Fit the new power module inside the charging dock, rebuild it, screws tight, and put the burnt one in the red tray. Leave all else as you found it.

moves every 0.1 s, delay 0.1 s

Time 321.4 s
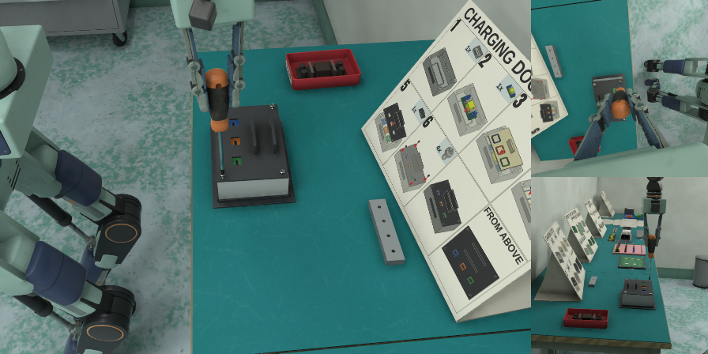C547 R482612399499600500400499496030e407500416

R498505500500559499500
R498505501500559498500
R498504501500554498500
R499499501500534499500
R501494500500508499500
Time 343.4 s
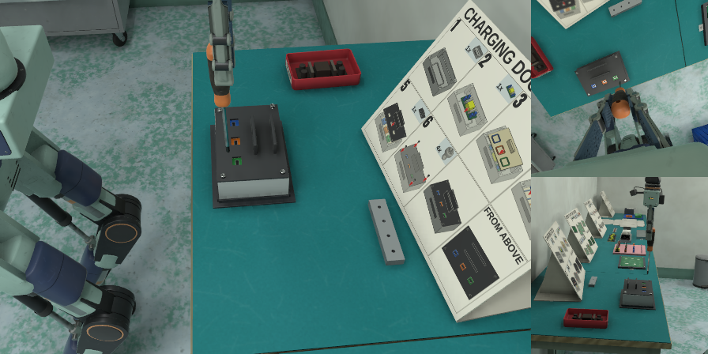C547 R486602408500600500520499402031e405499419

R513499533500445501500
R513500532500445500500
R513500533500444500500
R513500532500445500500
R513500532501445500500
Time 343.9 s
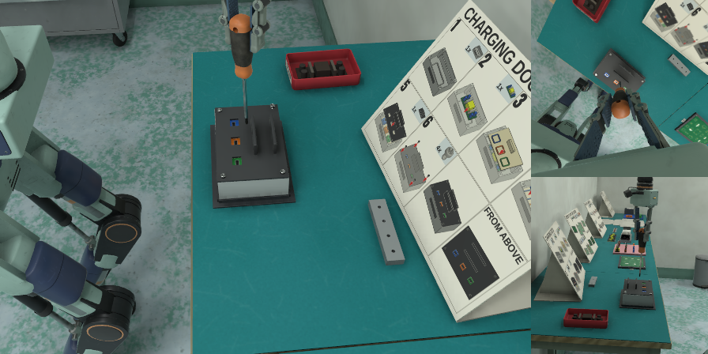C547 R493602426500600499595500469031e410501420

R513500531501445500500
R513501530500445500500
R512504528500446500500
R511511524500447500500
R509517517500453500500
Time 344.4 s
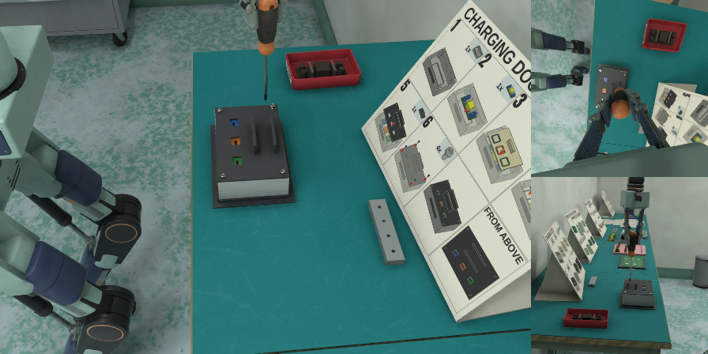C547 R499604442500600500574501567031e419504421

R506516511500468499500
R503510505501484499500
R500504502501493500500
hold
hold
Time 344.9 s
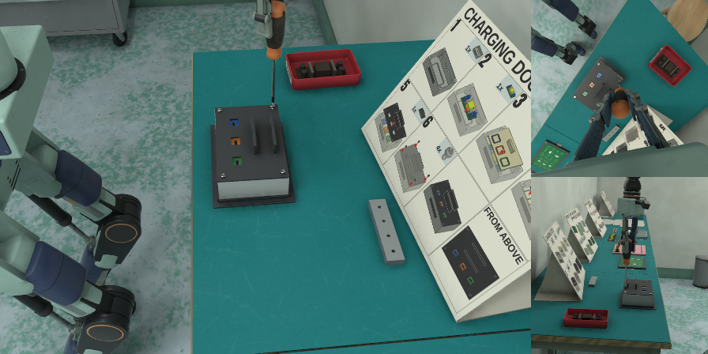C547 R501609445500600500549500587031e423506420

hold
hold
R500504499
R499508500
R500506500
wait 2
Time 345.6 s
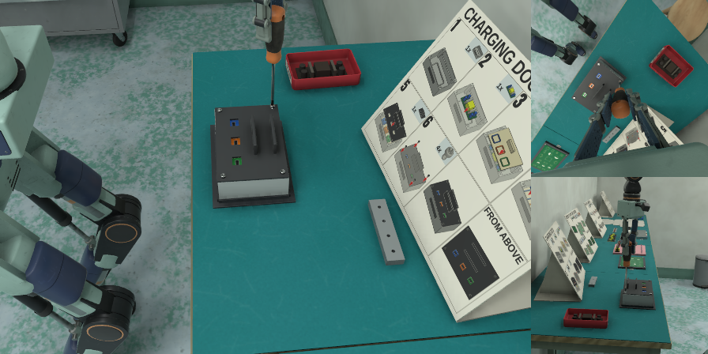C547 R501611445500600500549500587031e424506420

R500501501500524499500
R501501503500549499500
R502501504500557500500
R502501503500557500500
R502501502501557499500
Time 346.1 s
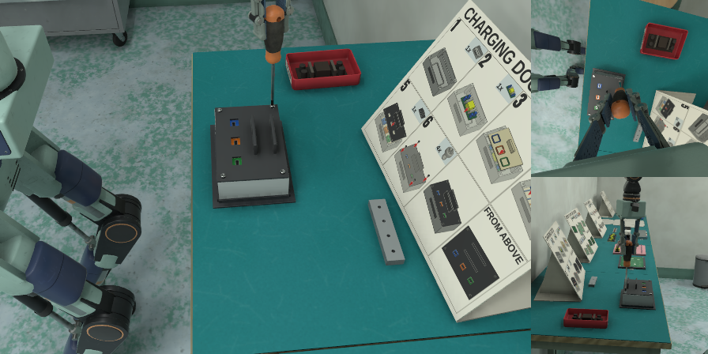C547 R501612446500600500594500535031e424506424

R502501501501557499500
R503501501501558500500
R503501501501558500500
R502501500501558499500
R502501500501558499500
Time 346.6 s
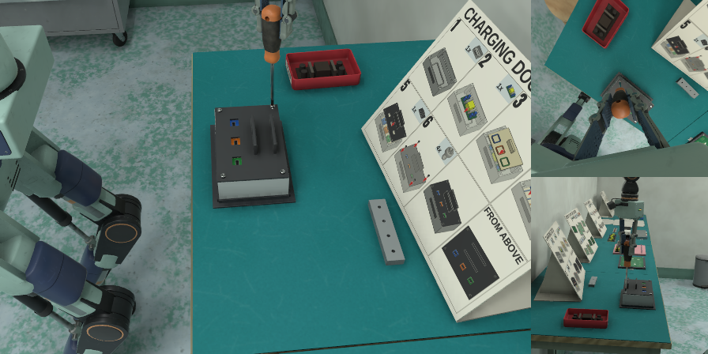C547 R503612446500600499574499433031e424507429

R502502499501558499500
R502502499501558499500
R501503499502559499500
R501503498502558499500
R500503499501558499500
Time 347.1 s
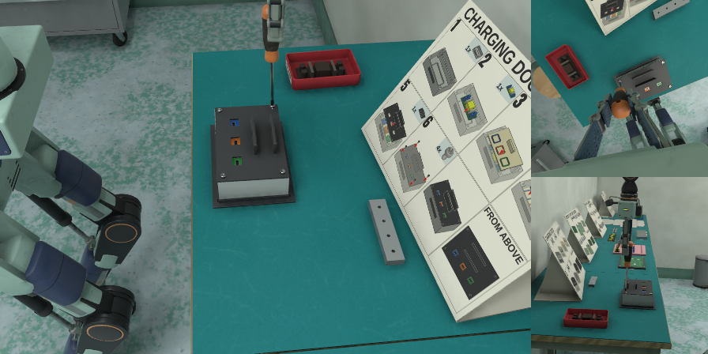C547 R503612445500600499472499404031e423507433

R500504499501558499500
R499504499501558499500
R499504499501557499500
R498504500501558499500
R498504500501558499500
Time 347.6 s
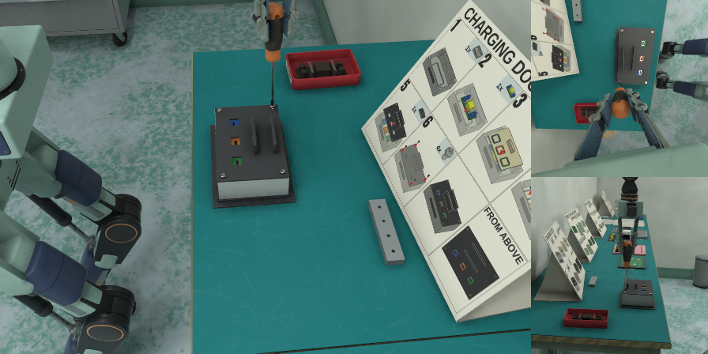C547 R503612444499600499402499482031e422507438

R498504501501557499500
R498503501501554499500
R499498501501534499500
R500493501501507499500
R501493500500477500500
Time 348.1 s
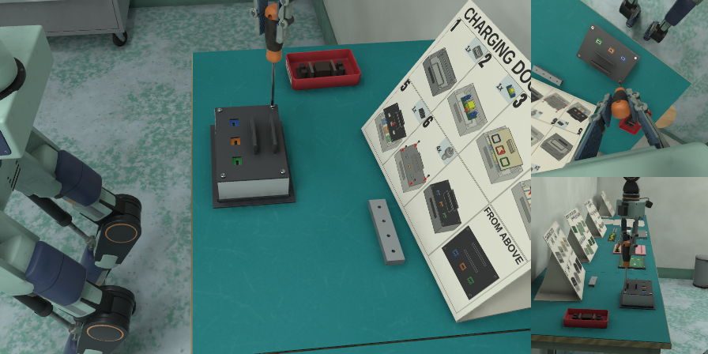C547 R502611444500600500421500561031e420507441

R502497499500454500500
R503500500500445500500
R502499501500443500500
R502499501500443500500
R502500501500442500500
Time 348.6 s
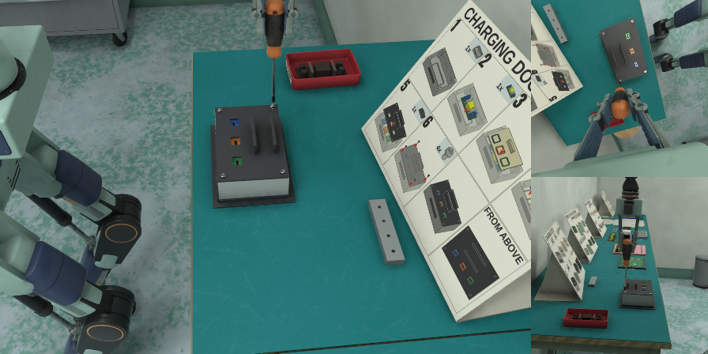C547 R503610444500600500403500475031e421507436

R502500502499443500500
R501500502499443500500
R500500502500442500500
R500500502500442501500
R500500503500442501500
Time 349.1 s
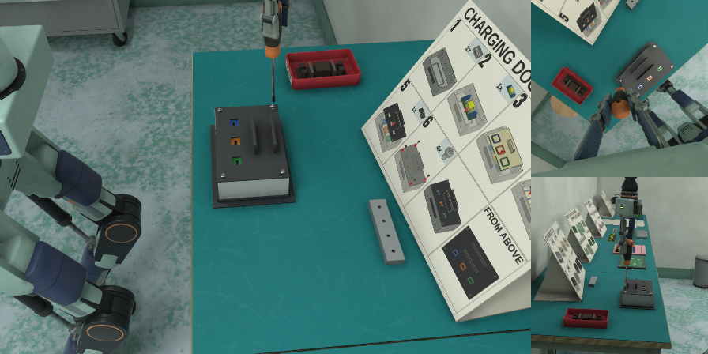C547 R503610445500600500479500402031e423507432

R499500503500443500500
R498500502500443500500
R497500501500443500500
R498500501500442500500
R498500500499442500500
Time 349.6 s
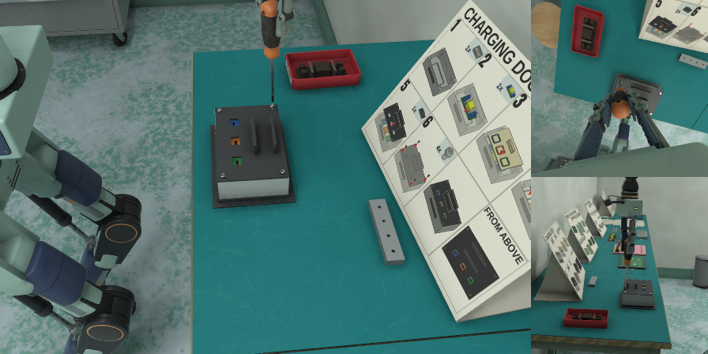C547 R502610447500600500578500437031e423506427

R497500500499442500500
R497500500500442500500
R498500499500442501500
R498500498499442501500
R498501498500443500500
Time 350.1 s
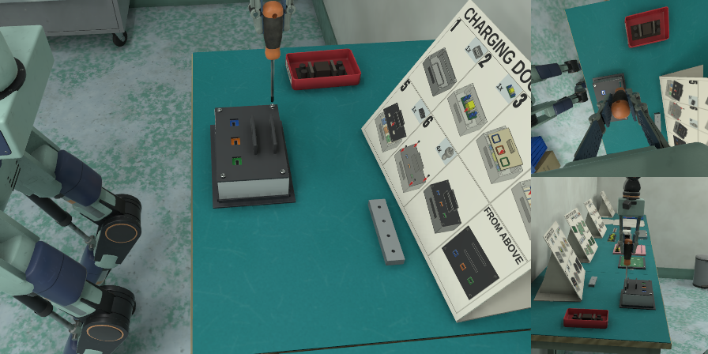C547 R501610446500600500591500541031e423506423

R498501498500446500500
R500504498500466500500
R500507499500489500500
R500505500500498500500
hold
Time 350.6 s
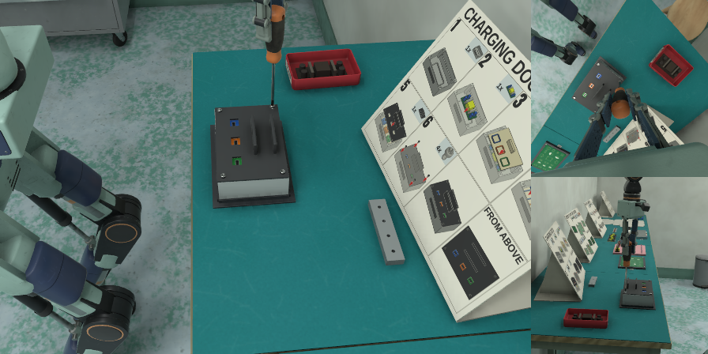C547 R501612445500600500549500587031e424506420

hold
R500502501500525500500
R501502502501550500500e499500512
R501502503501559500500
R501502503500558500500
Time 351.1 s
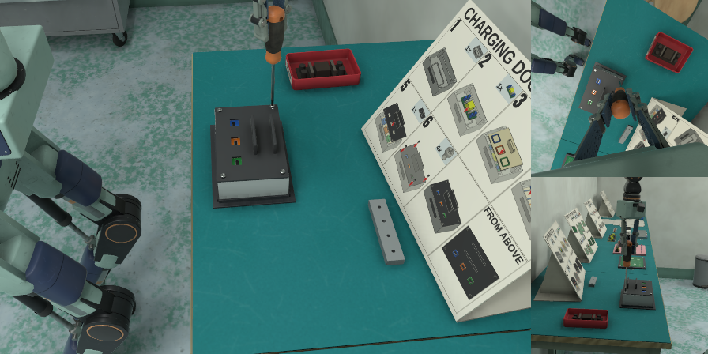C547 R501612446500600500583500555031e423506424

R502502503501558500500
R502502502501559500500
R502502501501559500500
R502502501501559500500
R502502500501559500500
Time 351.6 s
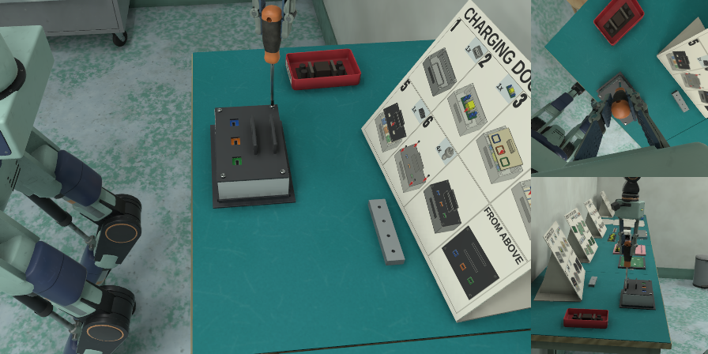C547 R502612446500600499587499451031e423507429

R502502500501559499500
R501503500501559499500
R501503499502559499500
R501503499502560499500
R501503499501559500500
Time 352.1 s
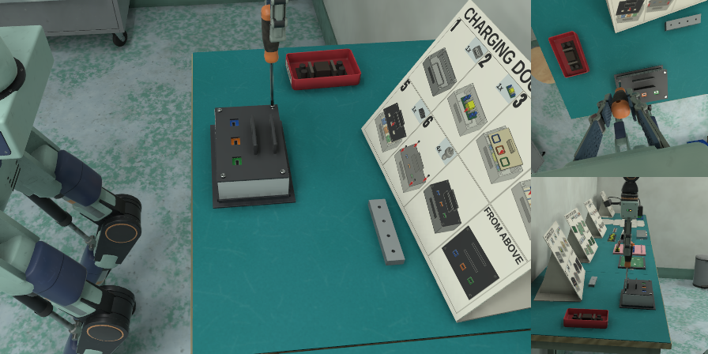C547 R503612445500600499496499400031e423507433

R501504500501560500500
R499504499501559499500
R498504500501559499500
R499504500501560499500
R499504500501559499500
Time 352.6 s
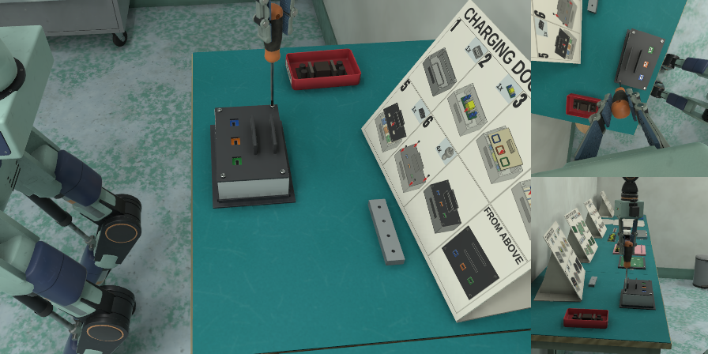C547 R503612444500600499408499460031e422507438

R498504500501559499500
R498504501501558499500
R498503502501555499500e496501513
R499498502501534499500
R500494501500509500500
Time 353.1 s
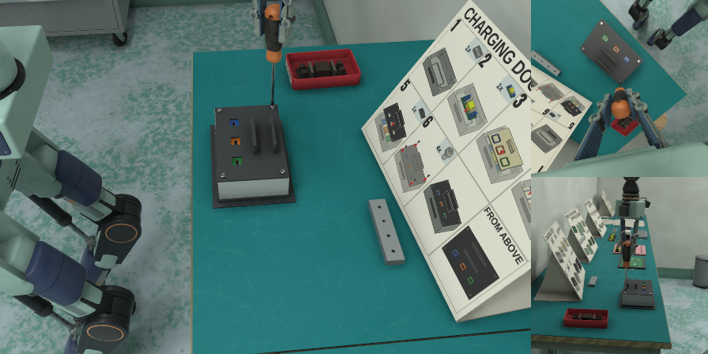C547 R502612444500600500419500558031e420508443

R501493500501478500500
R502496500501454500500
R502499500500445500500
R502500501499442500500
R502500501500442500500
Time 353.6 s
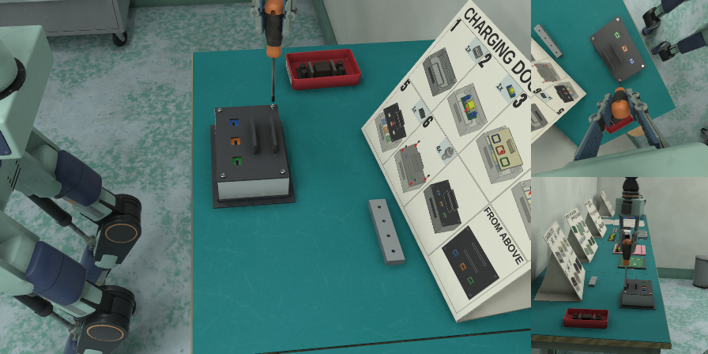C547 R502610444500600500400500497031e421507438

R502499502500443500500
R502500502500443500500
R501500502500442500500
R500500502500442500500
R500500502500443500500
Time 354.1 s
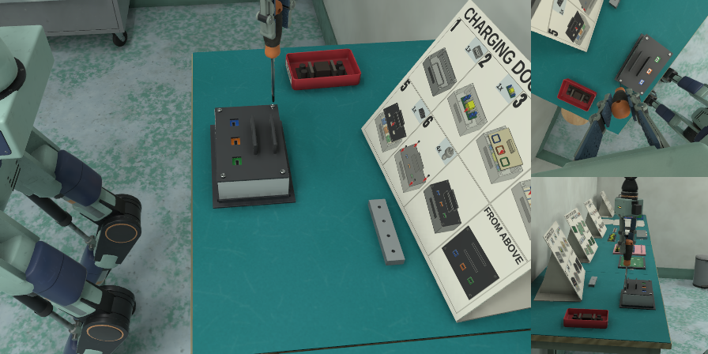C547 R503610445500600500458500409031e422507434

R499500502500442500500
R499500502499442500500
R499500502499443500500
R498500502500442501500
R498500501500442501500
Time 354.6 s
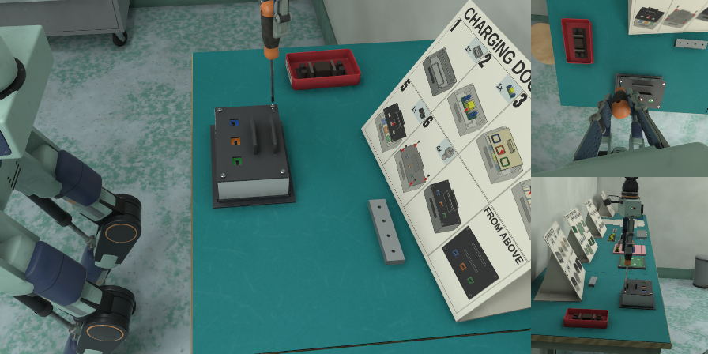C547 R503610447500600500562500422031e423506429

R498500500500442500500
R497500500500441500500
R497500499500442500500
R498500498499442500500
R498500498499442500500
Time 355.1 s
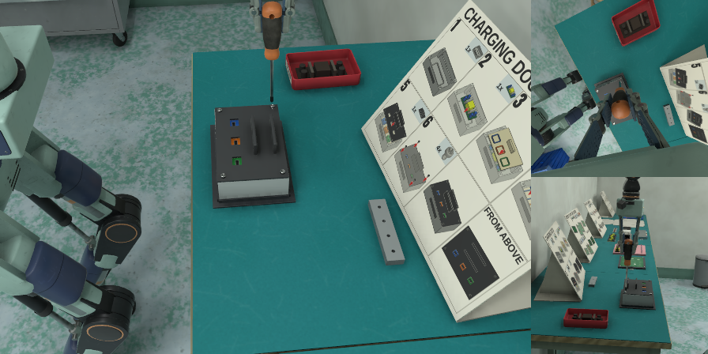C547 R501610446500600500598500520031e422506424

R498500498500442500500
R499501498500447501500
R500505499500467500500
R500509500500488500500
R500506500
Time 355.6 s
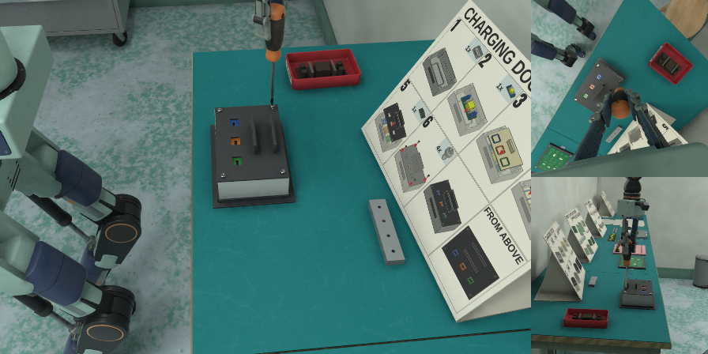C547 R501612445500600500549500587031e423506421

hold
R500504500
hold
R500504500500505500500
R500504501500525500500
